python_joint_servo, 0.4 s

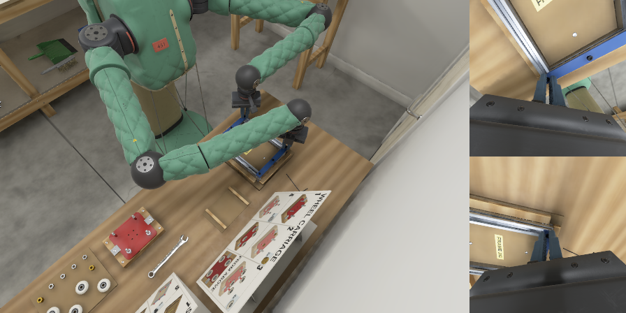R joints 83 25 -81 95 84 -96 -47, 798 14 69, 0 0 -100, 90 43 0, 7. L joints 86 34 -86 125 -92 93 47, 578 16 69, 0 -1 -100, -70 -72 0, 7. Torso joints 594. Base. Camera 1018 -549 974, -32 37 -87, 74 67 2
right.servo_j([1.455, 0.435, -1.412, 1.653, 1.466, -1.682, -0.815])
right.gripper.move(0.007)
left.servo_j([1.502, 0.597, -1.499, 2.189, -1.609, 1.625, 0.815])
left.gripper.move(0.007)
torso.move(0.594)
base.move(0.000, 0.000, 0.000)

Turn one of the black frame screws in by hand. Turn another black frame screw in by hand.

right.servo_j([1.433, 0.432, -1.384, 1.654, 1.446, -1.702, 0.065])
right.gripper.move(0.004)
left.servo_j([1.516, 0.599, -1.515, 2.189, -1.603, 1.612, -0.071])
left.gripper.move(0.006)
torso.move(0.595)
